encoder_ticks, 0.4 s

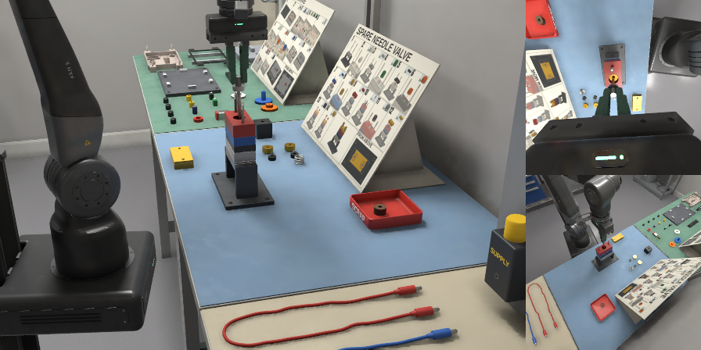R joints -30 0 88 0 91 -72, 364 98 247, 0 0 -100, -98 -20 0, 11. Torso joints 380. Base. Camera 363 -1150 598, 3 91 -41, 100 -4 -1
1710,2049,3052,2046,3088,1231,11,380,0,0,2048

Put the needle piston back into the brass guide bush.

1711,2050,3061,2046,3079,1229,7,380,0,0,2048
